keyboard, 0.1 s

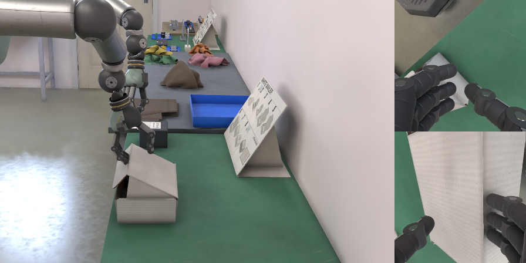R -156 589 1392, 30 95 1, -95 30 -6, 60, tips 0 -40 145, 23 37 147, 0 38 147, -23 38 147. L -193 551 1665, 2 94 -34, 66 24 71, 9, tips 0 14 145, 23 -13 147, 0 -12 146, -23 -13 147. Base. Camera 758, 1 35 94, 100 -4 0

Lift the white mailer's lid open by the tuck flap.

R> a2 r7 x4
